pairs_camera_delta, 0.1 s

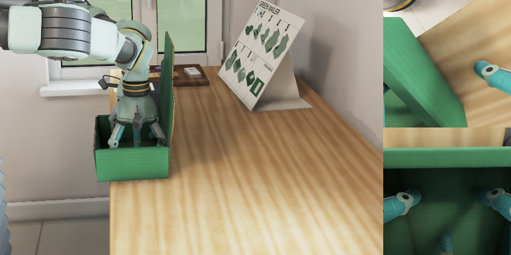R -123 64 1418, 0 94 34, -92 -14 37, 74, tips 0 -45 147, 39 23 146, -39 22 147. L -144 9 1576, 0 94 34, -12 -34 93, 74, tips 0 45 146, 39 -22 146, -39 -22 147. Base. Camera 1355, 0 -94 -34

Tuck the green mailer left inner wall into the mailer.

R: position x=+11 y=-6 z=+15 rotation rx=+0.0 ry=-0.6 rz=-0.2 grip=+1 thumb thumb_x=+0 thumb_y=+0 thumb_z=+0 index index_x=+0 index_y=+0 index_z=+0 middle middle_x=-1 middle_y=+0 middle_z=+0 | L: position x=+12 y=-6 z=+17 rotation rx=+0.0 ry=-0.1 rz=-0.1 grip=+1 thumb thumb_x=+0 thumb_y=+0 thumb_z=+0 index index_x=+0 index_y=+0 index_z=+0 middle middle_x=+0 middle_y=-1 middle_z=+0
